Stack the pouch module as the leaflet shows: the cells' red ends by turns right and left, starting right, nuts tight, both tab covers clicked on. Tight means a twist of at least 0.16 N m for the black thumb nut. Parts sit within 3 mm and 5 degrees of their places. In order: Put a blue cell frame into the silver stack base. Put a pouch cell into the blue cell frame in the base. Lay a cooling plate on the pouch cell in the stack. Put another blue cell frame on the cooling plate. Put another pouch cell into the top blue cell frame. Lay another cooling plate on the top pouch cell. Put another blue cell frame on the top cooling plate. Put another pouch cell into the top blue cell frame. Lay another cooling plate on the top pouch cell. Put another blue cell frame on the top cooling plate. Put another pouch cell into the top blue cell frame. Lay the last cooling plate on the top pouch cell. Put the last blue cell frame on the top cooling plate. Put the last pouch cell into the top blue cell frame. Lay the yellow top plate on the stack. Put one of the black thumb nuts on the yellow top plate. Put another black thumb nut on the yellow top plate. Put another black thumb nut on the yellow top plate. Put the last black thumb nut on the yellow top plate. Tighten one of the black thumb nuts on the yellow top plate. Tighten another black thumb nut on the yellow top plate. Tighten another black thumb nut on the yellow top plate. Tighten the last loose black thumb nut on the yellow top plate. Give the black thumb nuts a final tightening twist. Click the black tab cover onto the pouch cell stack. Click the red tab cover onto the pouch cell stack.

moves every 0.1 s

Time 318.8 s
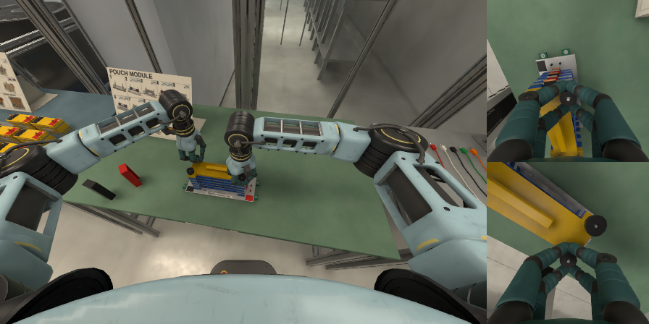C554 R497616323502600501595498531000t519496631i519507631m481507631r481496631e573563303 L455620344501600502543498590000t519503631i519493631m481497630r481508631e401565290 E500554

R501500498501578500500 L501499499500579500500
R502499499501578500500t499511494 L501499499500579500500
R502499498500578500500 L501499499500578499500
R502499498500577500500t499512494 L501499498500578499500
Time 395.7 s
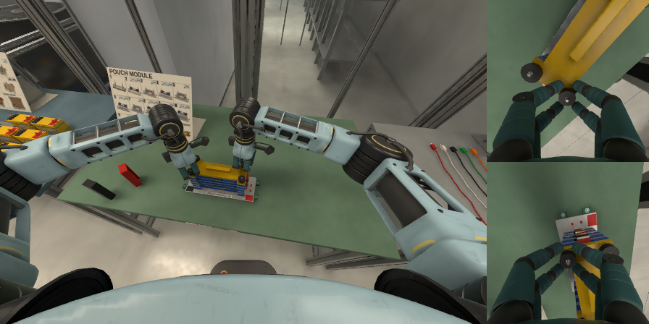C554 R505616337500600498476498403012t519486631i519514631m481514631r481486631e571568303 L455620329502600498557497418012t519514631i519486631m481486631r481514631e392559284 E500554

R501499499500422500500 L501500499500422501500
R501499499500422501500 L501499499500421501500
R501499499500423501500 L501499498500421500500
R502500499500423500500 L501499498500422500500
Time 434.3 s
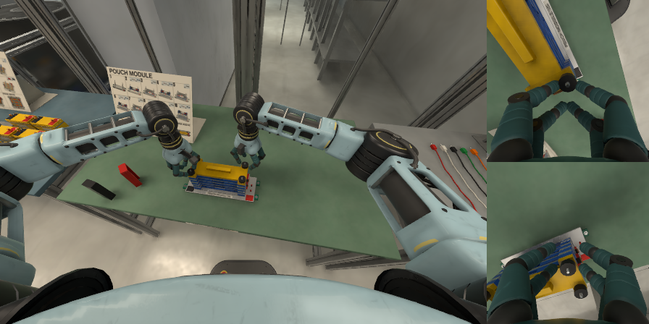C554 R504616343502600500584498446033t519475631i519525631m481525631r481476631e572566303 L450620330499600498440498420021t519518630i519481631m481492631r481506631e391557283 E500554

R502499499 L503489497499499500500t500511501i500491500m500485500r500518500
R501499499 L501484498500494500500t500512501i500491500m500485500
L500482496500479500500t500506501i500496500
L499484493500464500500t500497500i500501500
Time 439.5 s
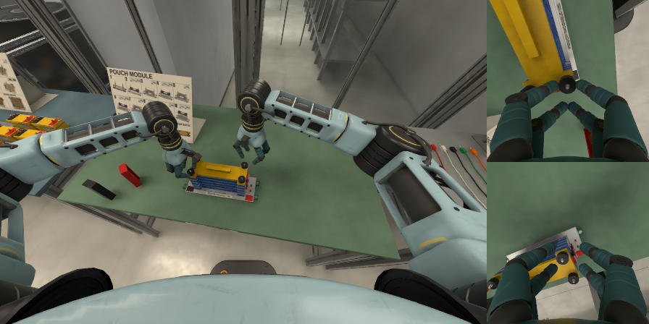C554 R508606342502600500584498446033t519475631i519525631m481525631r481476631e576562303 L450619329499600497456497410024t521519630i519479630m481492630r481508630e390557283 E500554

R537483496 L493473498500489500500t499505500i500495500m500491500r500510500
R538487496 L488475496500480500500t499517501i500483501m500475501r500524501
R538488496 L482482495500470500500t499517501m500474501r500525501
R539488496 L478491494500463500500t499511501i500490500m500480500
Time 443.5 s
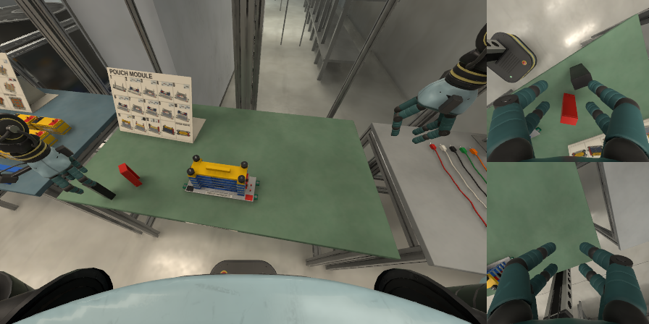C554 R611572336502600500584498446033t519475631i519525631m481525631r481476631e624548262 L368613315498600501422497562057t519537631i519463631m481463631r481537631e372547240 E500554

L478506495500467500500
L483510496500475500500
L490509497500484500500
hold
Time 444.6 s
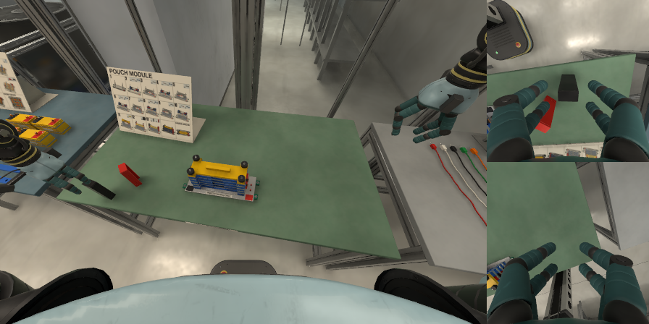C554 R611571336502600500584498446033t519475631i519525631m481525631r481476631e624547262 L361616313498600500405498532057t519537631i519463631m481463631r481537631e373547239 E500554

hold
hold
R500500499
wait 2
L500507500
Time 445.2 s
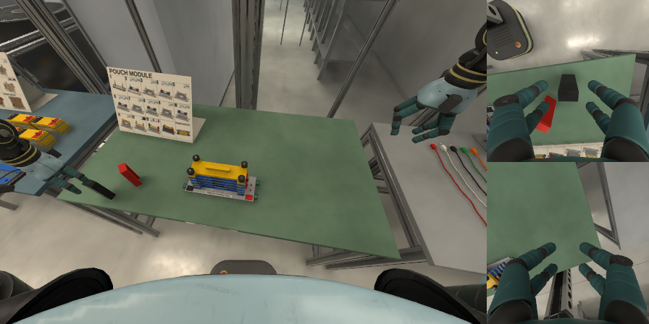C554 R611572336502600500584498446033t519475631i519525631m481525631r481476631e624548263 L361616313498600500405498532057t519537631i519463631m481463631r481537631e373547239 E500554

L500515501
L501523501
L502527500500501501500
L501525499
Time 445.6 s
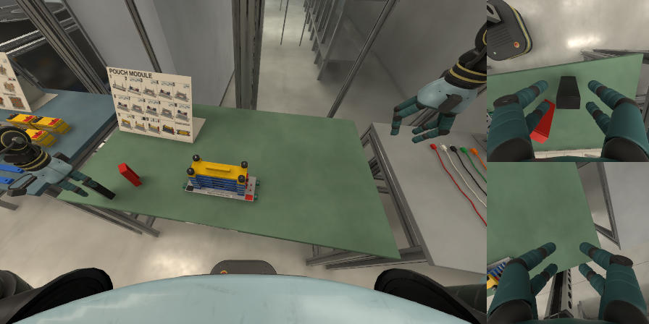C554 R611572336502600500584498446033t519475631i519525631m481525631r481476631e624548263 L362623314497600500405498532057t519537631i519463631m481463631r481537631e373548241 E500554

L500520499
L500512499500500500500
hold
hold
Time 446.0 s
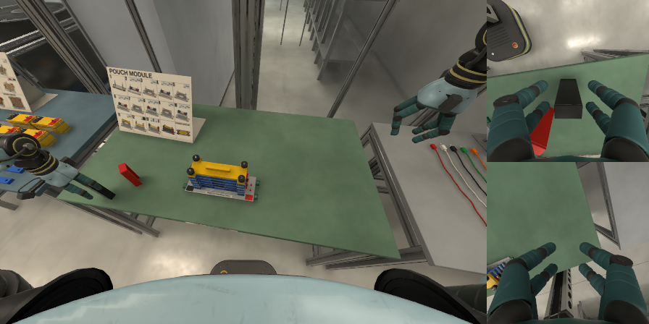C554 R611572336502600500584498446033t519475631i519525631m481525631r481476631e624548263 L362627314497600500405498533057t519537631i519463631m481463631r481537631e373549243 E500554

Lt500494500i500506500m500506500r500494500
Lt500488500i500512500m500512500r500488500
Lt500488500i500512500m500512500r500488500
Lt500489500i500512500m500512500r500488500
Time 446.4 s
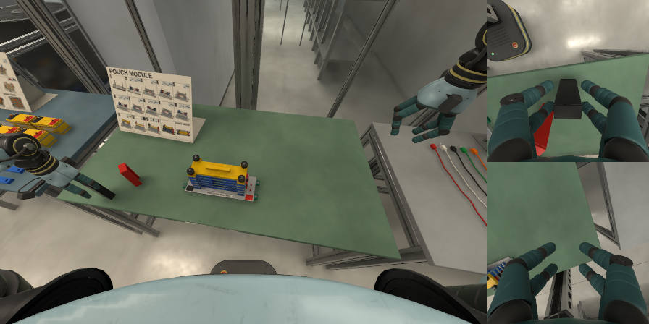C554 R611572336502600500584498446033t519475631i519525631m481525631r481476631e624548263 L362627314497600500405498533035t519525631i519474631m481473631r481528632e373549243 E500554

Lt500495499i500508499m500509498r500491498
Lt500489495i500519493m500522492r500478492
Lt500482491i500528486m500534484r500465484
Lt500482492i500527486m500537482r500463482
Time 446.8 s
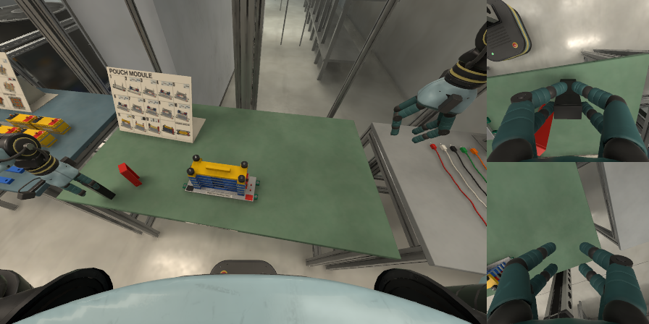C554 R611572336502600500584498446033t519475631i519525631m481525631r481476631e624548263 L362627314497600500405498533000t519509625i519496623m481474631r481526631e373549243 E500554

Lt500490495i500516491
Lt500497499i500505498m500533485r500467485
Lt500499500i500501500m500529488r500470488
Lt500501501i500499501m500526489r500473489
Lt500502501i500498502m500524491r500475491
Lt500502501i500497502m500523492r500477492
Lt500502501m500522492r500478492
Li500497501m500521493
Lt500502501r500479493
L502493498t500501500
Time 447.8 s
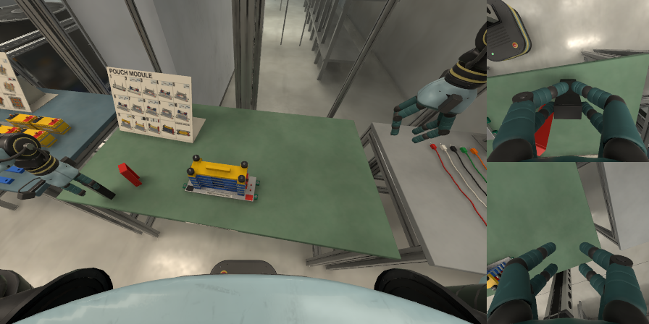C554 R611572336502600500584498446033t519475631i519525631m481525631r481476631e624548263 L362627314497600500405498533004t519513627i519493625m481474631r481526631e373549243 E500554

L505482498500502500500t500499500i500501500m500522492r500477492
L512477497500505500500t500498499i500502499m500524491r500476491
L521480495500510500500t500497499i500504498m500525491r500474491
L529487494500514500500t500499499i500502499r500475491
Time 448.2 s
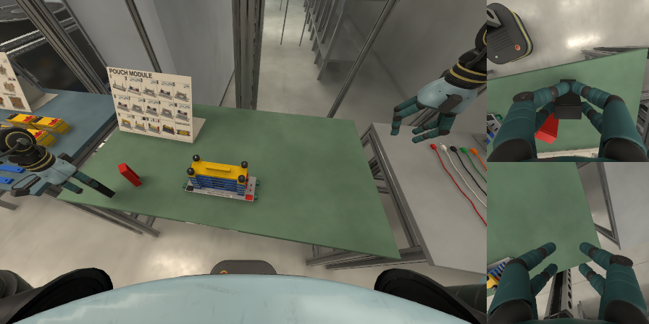C554 R611572336502600500584498446033t519475631i519525631m481525631r481476631e624548263 L366621313497600500408497539000t519511626i519495624m481474631r481526631e373548240 E500554

L535493494500517500500i500501500m500524492r500476492
L538496495500519500500t500501501i500498501m500523492r500477492
L540497496500520499500t500502501m500522492
L540498497500520499500r500478492
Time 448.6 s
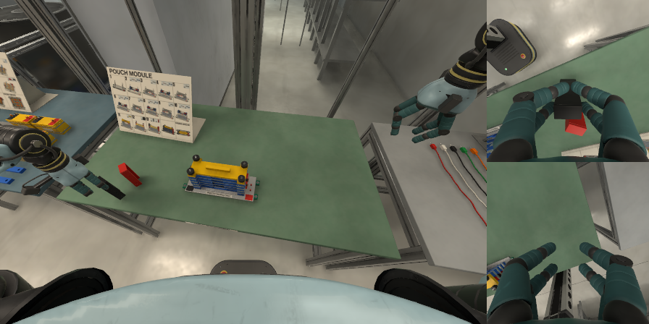C554 R611572336502600500584498446033t519475631i519525631m481525631r481476631e624548263 L378620312497600501418497558002t519512627i519494625m481474631r481526631e373547239 E500554

L541499497500520499500
L541500499500521500500
L540499501500521500500t500499499i500501499m500524491r500476491
L539498504500521499500t500498499i500502499m500525491r500475491
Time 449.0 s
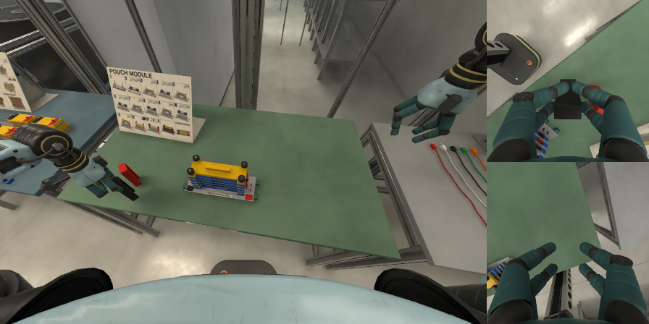C554 R611572336502600500584498446033t519475631i519525631m481525631r481476631e623548263 L391620313497600502434497575002t519512627i519494625m481474631r481526631e373547241 E500554

L538497507500521499500t500498499i500503498m500526490r500474490
L538497510500521499500t500498500i500503499m500527490r500473490
L538498511500522500500
L538498513500522500500i500501500m500526490r500474490
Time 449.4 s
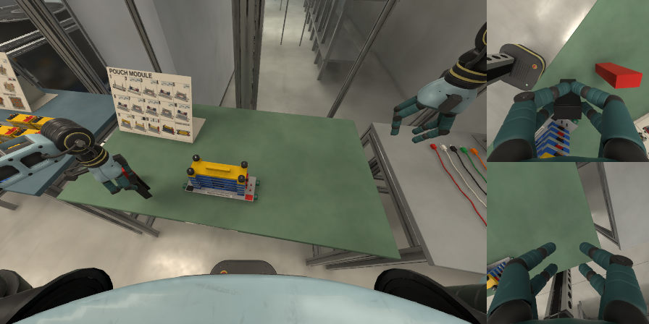C554 R611572336502600500584498446033t519475631i519525631m481525631r481476631e623548263 L403619316498600502454497589000t519510626i519496624m481474631r481526631e373550247 E500554

L537497515500522500500t500501500i500499500m500524491r500475491
L536496518500521499500t500502500i500497501m500523492r500477492
L534497520500521499500t500502501i500496502m500521493r500479493e510509535
L532498521500520499500e512509535
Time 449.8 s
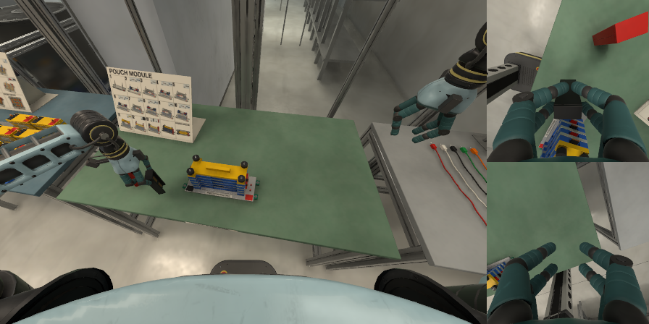C554 R611572336502600500584498446033t519475631i519525631m481525631r481476631e623548262 L415619323499600502477498597003t519512627i519493625m481474631r481526631e375555257 E500554

L530499523501520500500t500499500i500501500m500524492r500476492
L530499525501520500500r500476491
L529498527501520500500i500502499r500476492
L529498529501520500500t499500500m500523492r500477492
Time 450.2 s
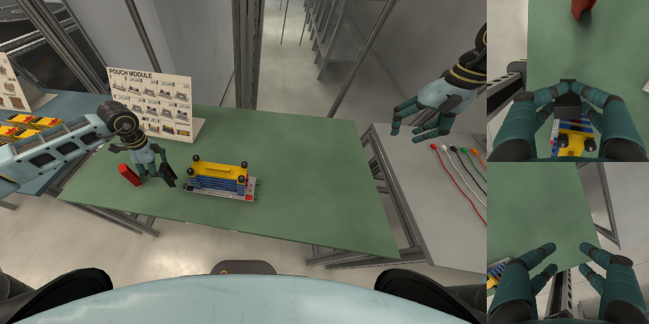C554 R611572336502600500584498446033t519475631i519525631m481525631r481476631e623548262 L424618332499600502499498600001t519511627i519494625m481474631r481526631e380558268 E500554

L529498531501520500500t500501500i500499500m500522492
L528499525501516500500r500478492
L525501514501510500500
L522503504
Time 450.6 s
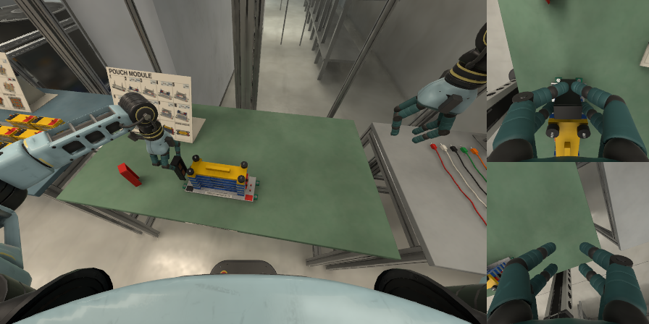C554 R611572336502600500584498446033t519475631i519525631m481525631r481476631e623547262 L433619340499600502516498599002t519512627i519493625m481474631r481526631e387560278 E500554

L521504497t500499500i500501500m500523492r500476492
L518503496i500502499m500525491r500475491
L515503497t500498499
L510502498500500499500t500499499m500524491
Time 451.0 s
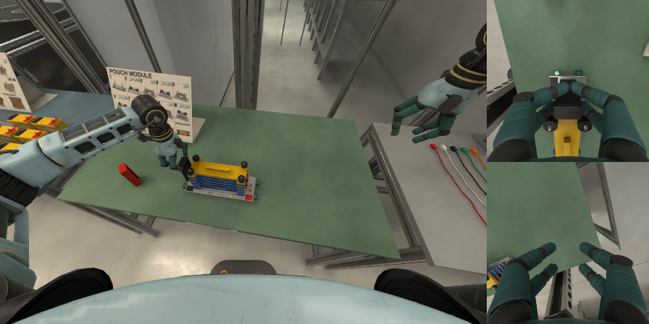C554 R611572336502600500584498446033t519475631i519525631m481525631r481476631e623548262 L439620339499600503517497599000t519511626i519495624m481474631r481526631e389562281 E500554

Lt499500500i500499500m500524492r500476492
Lt500501501m500523492
Lr500477492
L500499499t500501500
hold
Lm500522492
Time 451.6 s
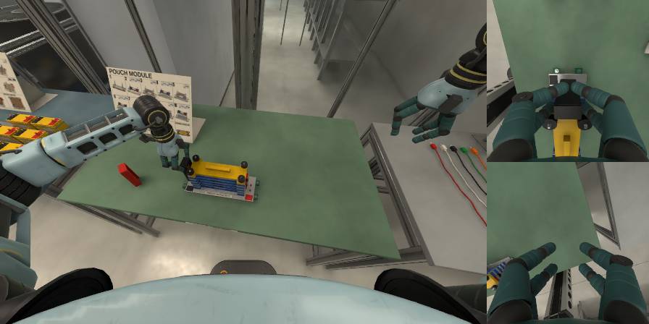C554 R611572336502600500584498446033t519475631i519525631m481525631r481476631e623548262 L440620339500600503517497599002t518512627i519494625m481474631r481526631e390562282 E500554

Lm500523492
Lt500499500i500502500m500525491r500475491
Lt500498499i500503499m500526490r500473490
Li500503499m500527490
Li500501499m500526490r500474490
L499499499t500500501i500499500m500524491r500475491
L498499499t500501501m500524492r500476492
Li500499501m500523492
Li500499501r500477492
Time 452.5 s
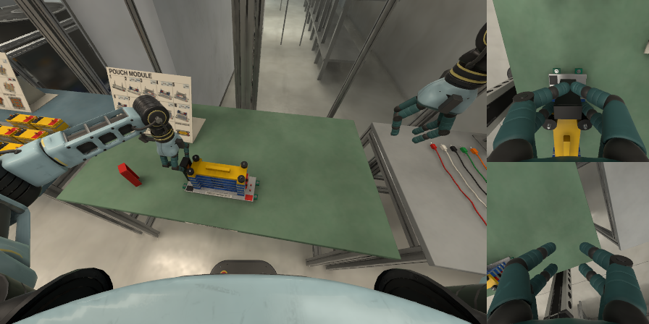C554 R611572336502600500584498446033t519475631i519525631m481525631r481476631e623547262 L440620339500600503517497599000t518511627i519495624m481474631r481526631e390562282 E500554

Lt500501500i500499501
Lm500522492
Li500499500
L500500498r500478492
L502500497m500523492r500477492
L503500497500501500500t500499499i500501499m500524491r500476491
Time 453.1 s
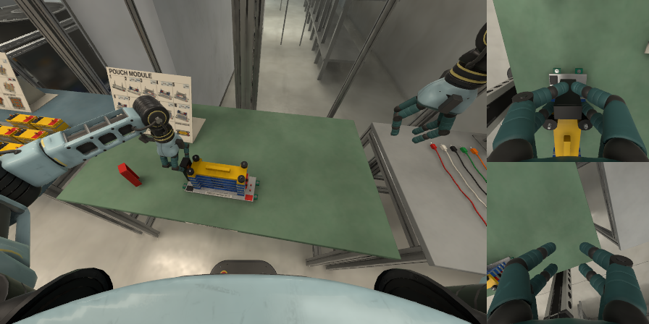C554 R611572336502600500584498446033t519475631i519525631m481525631r481476631e623547262 L440620339500600503517497599002t518512627i519493625m481474631r481526631e390562282 E500554

L503500497i500502499m500525491r500475491
L502501498t500499500
L501502499t500498500i500503499m500526490r500473490
L500504499i500503499m500527490
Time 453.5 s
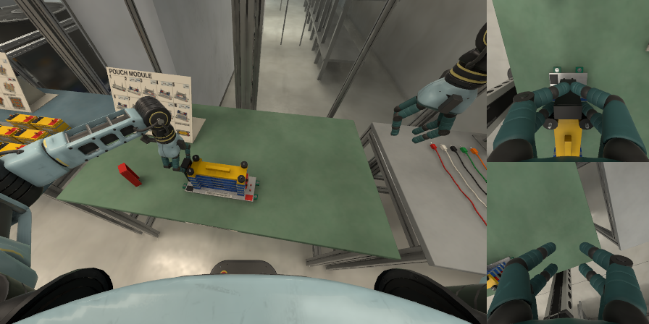C554 R611572336502600500584498446033t519475631i519525631m481525631r481476631e623547262 L441621339500600503518497598000t518510626i519496624m481474631r481526631e390562282 E500554

L500505498i500502499m500526490
L500505498t500501500i500499500m500525491r500475491
L500505498t500502500i500498501m500523492r500477492
L500505499t500502501i500497502m500522493r500478493
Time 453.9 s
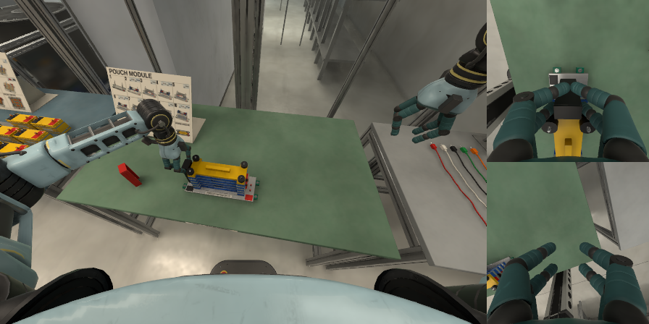C554 R611572336502600500584498446033t519475631i519525631m481525631r481476631e623548262 L441623338500600503518497598000t518511626i519495624m481476631r481525631e390563282 E500554

L499506499t500496500i500503500m500526492r500474492
L499506499i500504499m500526491r500474491
L499506498m500526491r500474491
L500505498t500511504i500484506m500506500r500494500
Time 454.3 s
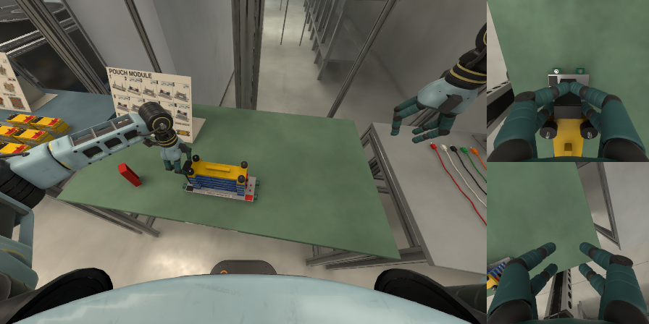C554 R611572336502600500584498446033t519475631i519525631m481525631r481476631e623548262 L441625338500600503518497598000t518509627i519495625m481474631r481526631e390564282 E500554

L500505498m500507499r500492499
L500506498m500509499r500490499
L499499499m500510498r500488498
Lm500512498r500487498
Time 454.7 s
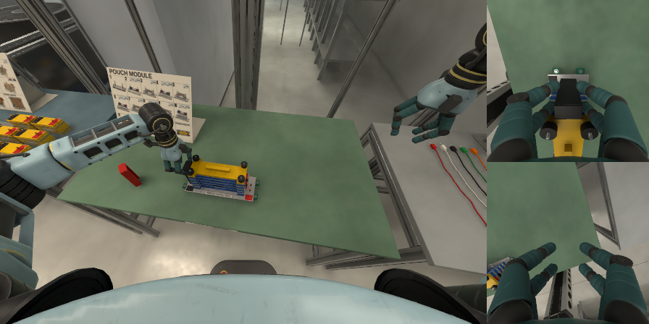C554 R611572336502600500584498446033t519475631i519525631m481525631r481476631e623548262 L441625339500600503517497598023t518520631i519480631m481474632r481528632e390564282 E500554

Lm500512498r500485497
Lm500513498r500483497
Lm500514497r500482496
Lm500516496r500481495
L500500498t500513500i500487500m500502498r500494497
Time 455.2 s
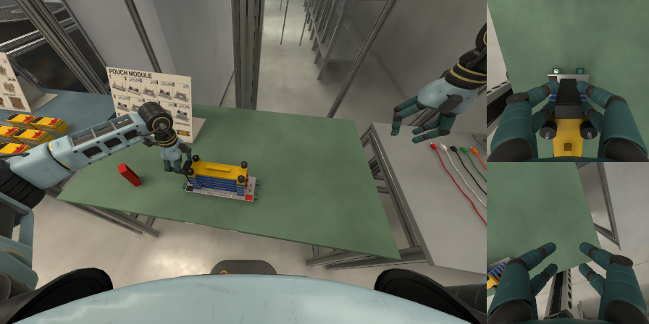C554 R611572336502600500584498446033t519475631i519525631m481525631r481476631e623548262 L441625338500600503518497598023t518520631i519480631m481475632r481527633e390564282 E500554

Lt500515500i500485500m500498498r500497497
Lm500497498r500498497
Lm500496498r500499498
Lm500494499r500500498
